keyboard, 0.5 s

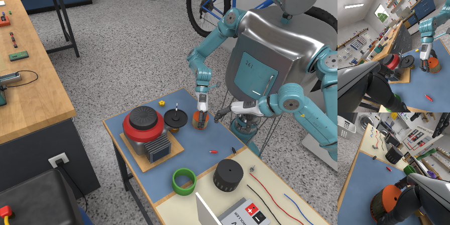R 196 801 727, -1 100 -7, -9 -7 -99, 88, tips 15 -4 125, 21 97 127, 4 100 125. L 262 593 517, -9 99 3, 94 10 -31, 96, tips 15 12 123, 21 -106 124, 4 -106 125. Base. Camera 846, 3 72 69, 100 -4 0

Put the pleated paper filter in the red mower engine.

R> x1 thumb 0 -1 0 index 0 4 0 middle 0 -9 0
